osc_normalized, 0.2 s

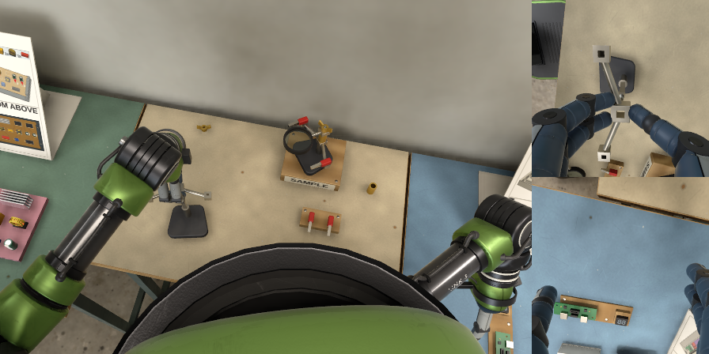R 239 -616 110, 0 0 -100, 100 0 0, 126, tips 0 -75 146, 12 74 147, -12 74 147. L 496 -85 166, -5 1 -100, 99 -12 -5, 14, tips 0 17 145, 12 -14 146, -12 -15 147. Base. Camera 101 -211 995, 44 -6 -90, -9 -100 2

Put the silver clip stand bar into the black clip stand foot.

[0.000, 0.000, 0.000, 0.000, 0.000, 0.000, -1.00, 0.000, 0.000, 0.000, 0.000, 0.000, 0.000, 0.000, 0.000, 0.000, -0.006, 0.001, -0.100, 0.003, 0.014, -0.002, 1.00, 0.000, 0.000, 0.000, 0.000, 0.000, 0.000, 0.000, 0.000, 0.000, 0.000, 0.000, 0.000]
